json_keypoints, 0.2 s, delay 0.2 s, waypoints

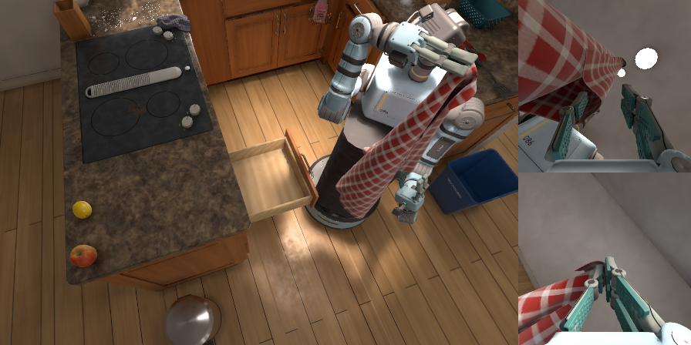R 334 6 1548, 33 93 17, 49 -33 81, 2. L 336 112 1121, -12 -39 91, 35 85 41, 56. Camera 923 -159 1970, -39 -20 -90, -45 89 0
{"right": {"points": [293.6, -105.1, 1527.7, 328.3, 9.7, 1539.6, 339.0, 2.6, 1557.2]}, "left": {"points": [351.0, 158.8, 1010.9, 349.4, 144.3, 1135.9, 323.1, 80.4, 1105.2]}}

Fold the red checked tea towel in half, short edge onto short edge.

{"right": {"points": [294.7, -105.9, 1527.5, 329.1, 8.8, 1540.3, 338.9, 2.3, 1556.5]}, "left": {"points": [351.5, 154.9, 1023.1, 348.1, 140.0, 1148.0, 322.2, 76.2, 1116.8]}}
